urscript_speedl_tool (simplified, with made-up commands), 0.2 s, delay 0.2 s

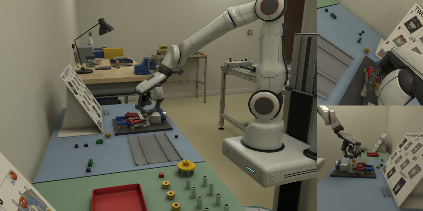R -50 376 1161, 0 100 0, -98 0 -22, 0, tips 23 58 154, 27 72 156, 9 64 90, -14 61 80, -31 59 73. Base. Camera 1264, -1 28 96, 100 2 0

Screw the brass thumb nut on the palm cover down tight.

speedl(in_tool([-0.052, 0.029, -0.004, 0.00, 0.00, 0.79]), a=5)
rq_move(254)
set_thumb([-0.005, -0.040, 0.015])
set_index([-0.011, 0.045, 0.020])
set_middle([0.000, 0.000, 0.014])
set_ring([0.002, -0.008, 0.010])
set_little([0.001, -0.005, 0.009])
set_base([0.000, 0.000, 0.00])
